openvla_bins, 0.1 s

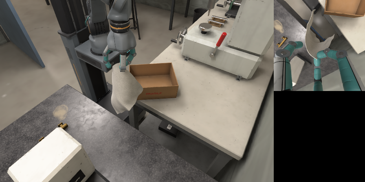R -48 -83 635, 0 70 71, 93 25 -25, 32, tips 0 -58 147, 7 -2 132, -6 -3 132. Camera 771, -3 -68 -73

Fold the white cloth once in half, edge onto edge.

127 138 136 128 127 125 60 128 128 128 128 128 128 128 128 128
